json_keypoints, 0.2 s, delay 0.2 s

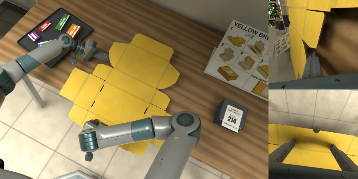R 454 -4 781, 50 -1 -87, 2 100 0, 120. L 781 141 804, 33 -85 -42, -15 39 -91, 0. Base. Camera 165 -174 1861, 43 12 -89, 43 -90 9
{"right": {"points": [394.6, -3.5, 885.2, 453.4, -74.4, 781.2, 455.5, 65.7, 781.2]}, "left": {"points": [741.8, 242.7, 854.8, 779.6, 145.2, 795.1, 782.7, 137.3, 813.2]}, "base": [0.0, 0.0, 0.000]}

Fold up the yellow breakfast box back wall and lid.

{"right": {"points": [394.8, -3.5, 884.8, 453.7, -74.4, 780.9, 455.8, 65.7, 780.9]}, "left": {"points": [744.3, 236.4, 855.6, 782.3, 139.0, 795.8, 785.4, 131.1, 813.9]}, "base": [-0.1, 0.0, 0.000]}
